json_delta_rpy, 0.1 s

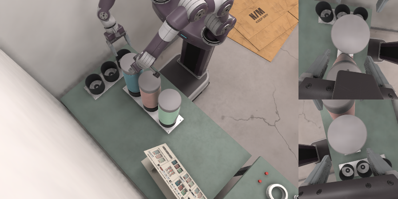R 429 -118 443, 4 42 -91, 100 -9 0, 84. L 444 20 445, -4 -42 -91, -100 8 0, 84. Base. Camera 796 519 1574, -22 -27 -94, -71 70 -4

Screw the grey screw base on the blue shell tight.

{"left": {"position": {"x": 0.4, "y": 0.1, "z": 0.1}}}
